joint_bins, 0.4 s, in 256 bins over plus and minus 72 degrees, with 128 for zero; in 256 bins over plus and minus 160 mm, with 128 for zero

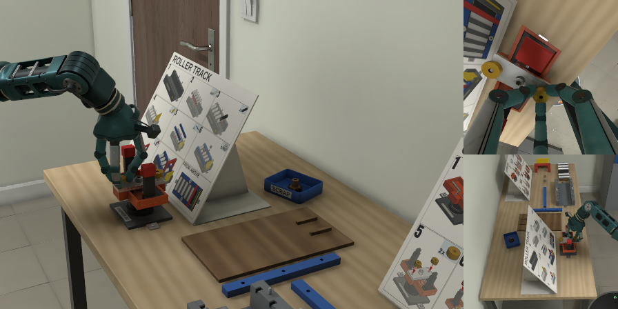R joints 77 8 95 31 -79 128, 224 -364 95, -1 1 -100, -92 40 1, 19, tips 0 -18 153, 15 9 152, -16 9 152. Torso joints 840. Base. Camera -615 -1254 646, 75 54 -38, 59 -81 1

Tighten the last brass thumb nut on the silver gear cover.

118 123 135 91 146 189 8 128 128 128 128 128 128 128 128 128 128 128 128 128
